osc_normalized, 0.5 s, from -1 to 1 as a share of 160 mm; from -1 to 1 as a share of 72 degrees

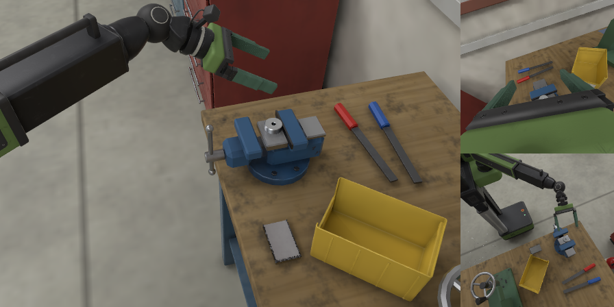R 412 -814 1187, -15 -86 -48, -99 17 1, 110. Camera -307 -556 1776, 64 -16 -75, -25 -97 -1

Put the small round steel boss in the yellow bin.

[-0.001, -0.001, -0.311, 0.000, 0.000, 0.000, -1.00]
